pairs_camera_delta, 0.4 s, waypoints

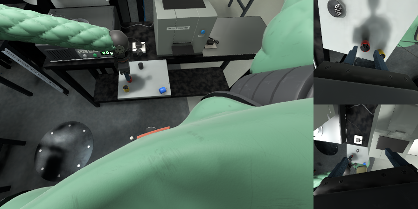R -53 -630 417, 0 40 91, 88 -43 19, 110. L -163 -168 684, -2 40 92, 16 90 -39, 48. Base. Head -28 66. Camera 1372, 0 -40 -92

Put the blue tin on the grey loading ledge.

R: position x=+1 y=+0 z=+1 | L: position x=+133 y=+21 z=-34 rotation rx=-7.6 ry=-25.1 rz=+0.0 | base forward=+0 left=+0 turn_left=+0.1
